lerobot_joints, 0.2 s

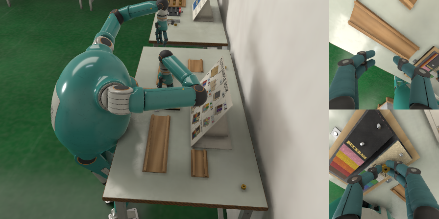R joints 100 31 -66 114 87 -98 165, 350 29 908, 0 0 -100, 47 -88 0, 7, tips 0 -12 146, 12 11 146, -12 13 147. L joints 80 89 -35 102 -79 109 -46, 449 380 1043, 0 0 -100, 13 -99 0, 40, tips 0 29 145, 12 -28 146, -12 -28 146. Torso joints 431. Base. Camera -58 -1113 1813, 26 72 -64, 94 -33 1
{"right_j1.pos": 99.7, "right_j2.pos": 31.0, "right_j3.pos": -65.7, "right_j4.pos": 114.1, "right_j5.pos": 86.7, "right_j6.pos": -98.0, "right_j7.pos": 164.9, "right_grip.pos": 6, "right_thumb_x.pos": 0.0, "right_thumb_y.pos": -12.1, "right_thumb_z.pos": 145.6, "right_index_x.pos": 11.5, "right_index_y.pos": 11.2, "right_index_z.pos": 146.3, "right_middle_x.pos": -11.5, "right_middle_y.pos": 13.3, "right_middle_z.pos": 146.8, "left_j1.pos": 79.7, "left_j2.pos": 89.2, "left_j3.pos": -35.2, "left_j4.pos": 102.2, "left_j5.pos": -78.6, "left_j6.pos": 108.7, "left_j7.pos": -45.9, "left_grip.pos": 32, "left_thumb_x.pos": 0.0, "left_thumb_y.pos": 29.2, "left_thumb_z.pos": 145.5, "left_index_x.pos": 11.5, "left_index_y.pos": -27.8, "left_index_z.pos": 146.4, "left_middle_x.pos": -11.5, "left_middle_y.pos": -27.8, "left_middle_z.pos": 146.5, "t1.pos": 430.5, "forward.pos": 0.0, "left.pos": 0.0, "turn_left.pos": 0.0}

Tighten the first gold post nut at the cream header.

{"right_j1.pos": 99.5, "right_j2.pos": 31.0, "right_j3.pos": -65.9, "right_j4.pos": 114.1, "right_j5.pos": 86.5, "right_j6.pos": -97.9, "right_j7.pos": 164.9, "right_grip.pos": 5, "right_thumb_x.pos": 0.0, "right_thumb_y.pos": -12.1, "right_thumb_z.pos": 144.6, "right_index_x.pos": 11.5, "right_index_y.pos": 10.3, "right_index_z.pos": 145.7, "right_middle_x.pos": -11.5, "right_middle_y.pos": 12.2, "right_middle_z.pos": 146.7, "left_j1.pos": 79.7, "left_j2.pos": 89.2, "left_j3.pos": -35.2, "left_j4.pos": 102.1, "left_j5.pos": -78.6, "left_j6.pos": 108.8, "left_j7.pos": -46.0, "left_grip.pos": 31, "left_thumb_x.pos": 0.0, "left_thumb_y.pos": 28.7, "left_thumb_z.pos": 146.0, "left_index_x.pos": 11.5, "left_index_y.pos": -27.4, "left_index_z.pos": 146.3, "left_middle_x.pos": -11.5, "left_middle_y.pos": -28.0, "left_middle_z.pos": 146.4, "t1.pos": 430.4, "forward.pos": -0.1, "left.pos": 0.1, "turn_left.pos": 0.0}
